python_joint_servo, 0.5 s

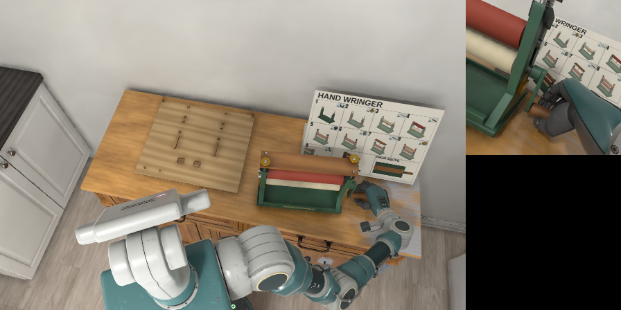R joints -16 29 61 53 99 -61 -79, 268 -630 36, 49 14 -86, 84 -31 44, 22, tips 16 29 125, 21 67 126, 4 66 126, -13 64 122, -28 61 109. Torso joints 886. Base. Camera -87 -78 1256, 47 -13 -88, -30 -95 -2
arm.servo_j([-0.278, 0.508, 1.073, 0.926, 1.727, -1.072, -1.371])
arm.gripper.move(0.022)
arm.move_thumb(0.016, 0.029, 0.125)
arm.move_index(0.021, 0.067, 0.126)
arm.move_middle(0.004, 0.066, 0.126)
arm.move_ring(-0.013, 0.064, 0.122)
arm.move_little(-0.028, 0.061, 0.109)
torso.move(0.886)
base.move(0.000, 0.000, 0.000)

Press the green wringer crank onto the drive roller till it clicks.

arm.servo_j([-0.287, 0.471, 1.065, 1.004, 1.682, -0.974, -1.304])
arm.gripper.move(0.007)
arm.move_thumb(0.014, 0.031, 0.125)
arm.move_index(0.021, 0.065, 0.126)
arm.move_middle(0.004, 0.064, 0.126)
arm.move_ring(-0.012, 0.061, 0.121)
arm.move_little(-0.027, 0.060, 0.110)
